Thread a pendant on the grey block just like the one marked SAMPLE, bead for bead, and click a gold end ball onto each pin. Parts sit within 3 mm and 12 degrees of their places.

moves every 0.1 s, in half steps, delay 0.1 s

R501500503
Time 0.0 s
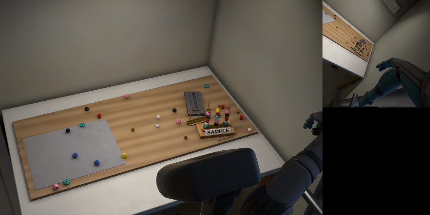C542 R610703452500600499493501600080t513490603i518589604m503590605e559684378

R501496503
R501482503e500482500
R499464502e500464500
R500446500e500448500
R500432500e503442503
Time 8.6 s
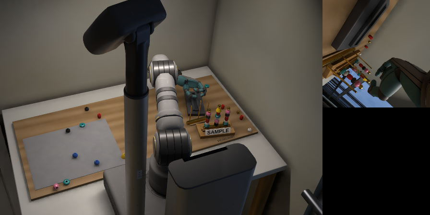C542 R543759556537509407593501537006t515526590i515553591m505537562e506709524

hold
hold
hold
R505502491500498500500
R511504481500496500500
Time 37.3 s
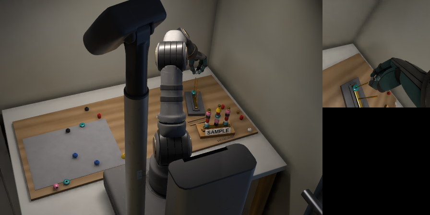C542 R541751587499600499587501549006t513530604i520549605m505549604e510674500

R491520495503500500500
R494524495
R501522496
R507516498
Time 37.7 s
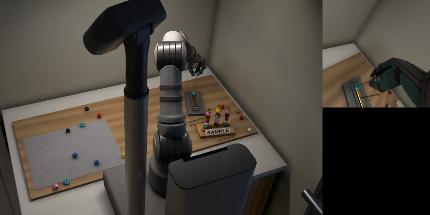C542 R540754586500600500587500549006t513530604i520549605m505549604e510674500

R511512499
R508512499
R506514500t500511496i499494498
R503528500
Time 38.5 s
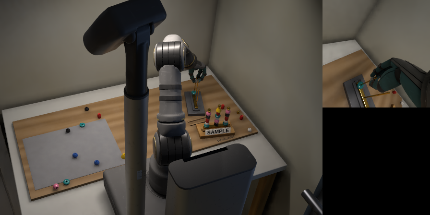C542 R542764586499600500587500549006t512531604i520549605m505549605e509677504

R500564500
R500544500
hold
hold
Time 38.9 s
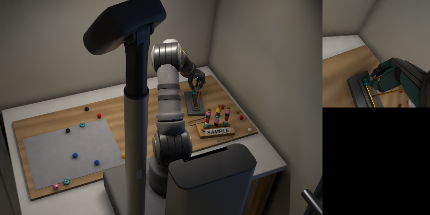C542 R542772586499600500587500549006t512531604i520549605m505549605e508680508

hold
hold
R500498500t501508498i499496499m500497499
R500492500t500503499i500498499m500499499
R499476502t500499500i500501500m500501500
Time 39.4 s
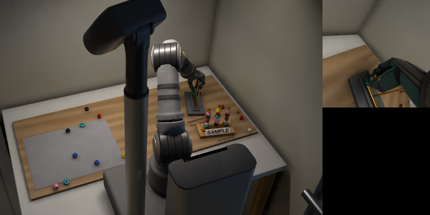C542 R542772586499600500587500549006t512530604i520549605m505550605e508680508

R499454502t500499500m500501500
R499426502t500498500i500502500m500502500
R499402502t500498500i500503500m500502500
R499388504t500494500i500506500m500506500
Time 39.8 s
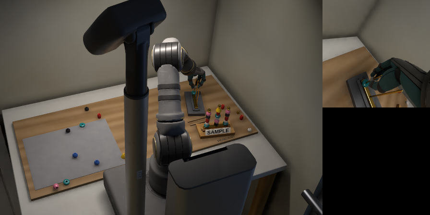C542 R542765586500600501587500549010t512528604i520551605m505552605e509677504

R502384504t501489500i500511500m500510500
R515398495498494499500
R533418486498486499500m500506500
R553456474500474500500t500497500
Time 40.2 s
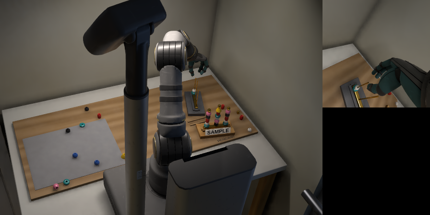C542 R543749586500600501586500550030t513519604i520561605m505561605e511672498

R570494467500462500500
R572530464500454500500
R568556466500450500500
R563572469500450500500
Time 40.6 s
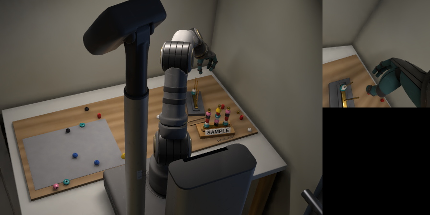C542 R552748581500600500575500566033t512517604i520562605m505562605e516669493

R560580473500450500500
R560584473500450500500
R562584474500448500500
R560586473500448500500
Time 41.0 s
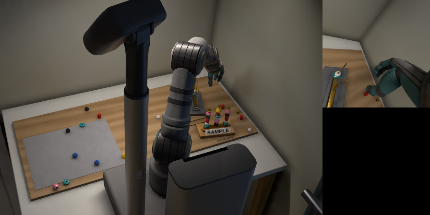C542 R562760577500600499555501583033t512517604i520562605m505562605e527670493

R556582474500450500500
R547572479502460501500
R536560486503470500500
R522540493503482500500
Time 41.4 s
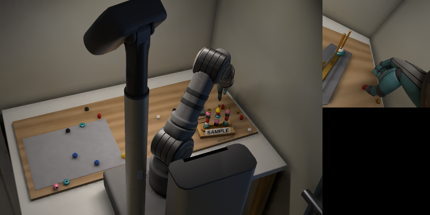C542 R569771574500600498535501594033t512517604i520562605m505562605e540675492

hold
R503510500500496500500
hold
R500500500
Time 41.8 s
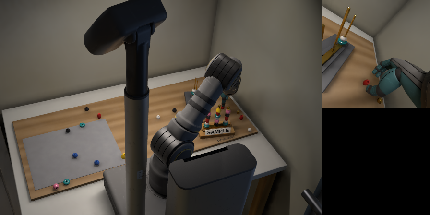C542 R572776573500600500527500596033t512517604i520562605m505562605e548678490

hold
R500504500t500502500i500499500m500498500
R497524500t500508500i500493500m500492500
R497544500t500511500i500489500m500489500
R496546502t500510500i500489500m500489500
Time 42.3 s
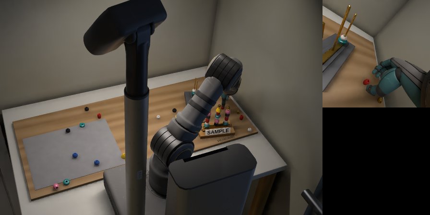C542 R572778572500600499527501596025t512521604i520558605m505558605e548679492

R499536502t500501500i499500500m501500500
Rt501505499i499499500m500498499
Rt500502500i500497500m500497500
Ri500496500
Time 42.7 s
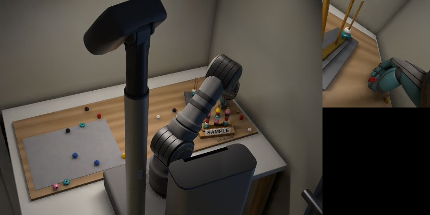C542 R572783573500600499527501596012t513528604i520553605m505552605e549681494

Ri500498500m500499501
Rt500503499m500500499
R497496500t501507498i499498499m500499499
R495476503t501504499i500499499m500500499
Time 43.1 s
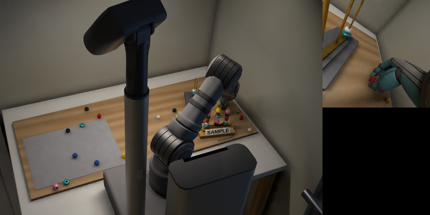C542 R572783573500600499527501596009t513529604i520551605m505550605e549681494

R489454504500504500500
R477432509500516500500t500503499i500498499m500498499
R463420513500532500500t500505498i499497499
R451414521500546500500m500497499
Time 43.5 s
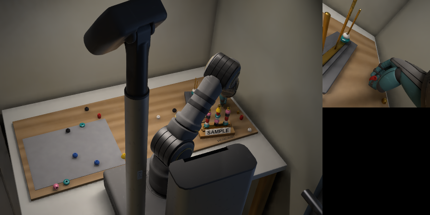C542 R570777573500600499531501595007t513530604i520551605m505550604e542676493

R444414526500554500500t500506498i499496499m500496499e361458518
R440412530500556500500t501507498i499495499
R440412533501558498500t501509497m500495498
R436414535501558498500
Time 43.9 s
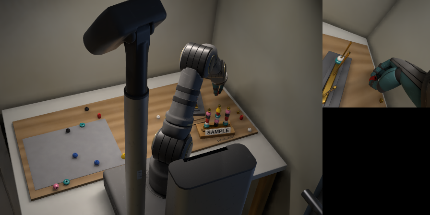C542 R561765577499600499555502584006t513531603i520550605m505549605e522671496

R430418535501558498500t501510497i499494498
R422428539501558498500
R419444539500554497500
R429470534500544497500
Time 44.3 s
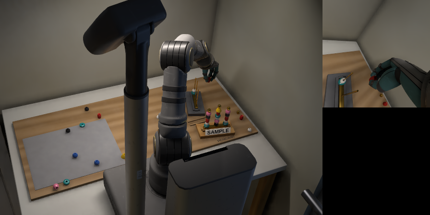C542 R552754581499600500575501566006t513531603i520550605m505549604e512670496

R445492527498532499500
R466504518
hold
hold
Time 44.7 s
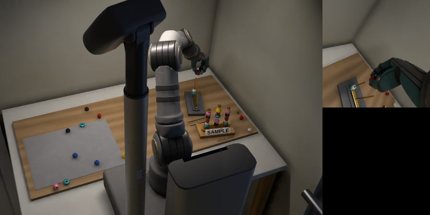C542 R543751586499600499587501549006t513531603i520550605m505549604e505674500

hold
hold
R491508498504500493500
R485516495508500488500
